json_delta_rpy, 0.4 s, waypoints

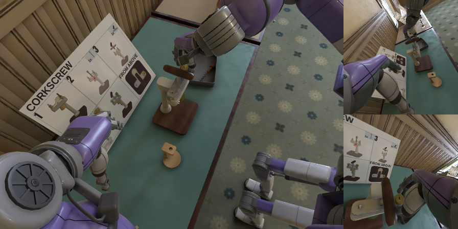R 551 -41 237, 0 -1 -100, 83 -55 0, 34, tips 15 22 124, 24 71 125, 6 71 126, -10 40 65. L 545 290 328, 0 0 -100, -46 89 0, 96, tips 15 12 123, 24 -105 124, 6 -106 125, -10 -40 66. Camera 375 329 702, 25 -40 -88, -87 -48 -3

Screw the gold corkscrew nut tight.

{"right": {"position": {"x": 0.9, "y": 0.0, "z": 0.1}, "rotation": {"roll": 0.2, "pitch": 0.3, "yaw": 35.3}, "thumb": {"thumb_x": 0.1, "thumb_y": -0.3, "thumb_z": 0.0}, "index": {"index_x": -0.1, "index_y": 0.0, "index_z": 0.0}, "middle": {"middle_x": 0.0, "middle_y": -0.3, "middle_z": 0.0}, "ring": {"ring_x": 0.0, "ring_y": 0.0, "ring_z": 0.4}}, "left": {"position": {"x": 0.0, "y": -0.1, "z": 0.1}, "thumb": {"thumb_x": -0.2, "thumb_y": 0.5, "thumb_z": 0.4}, "index": {"index_x": -0.1, "index_y": -0.3, "index_z": 0.3}, "middle": {"middle_x": -0.1, "middle_y": 0.0, "middle_z": 0.0}, "ring": {"ring_x": 0.0, "ring_y": 0.0, "ring_z": 0.1}}}
